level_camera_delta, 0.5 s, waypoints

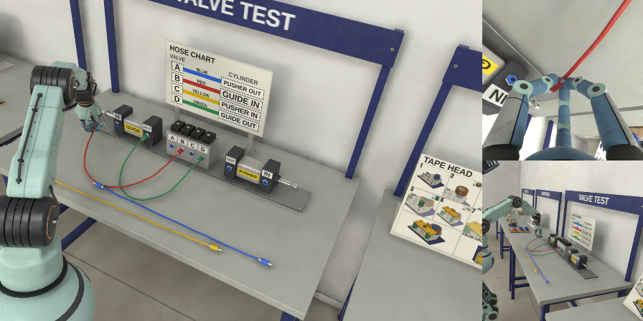R -494 952 1396, -2 96 29, -100 -1 -3, 7, tips 0 -16 148, 6 7 146, -6 7 147. Base. Camera 1032, 6 60 80, 99 -11 0

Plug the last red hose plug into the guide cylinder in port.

R543506510500530500497t500525486i491483490m508482491 B500500500
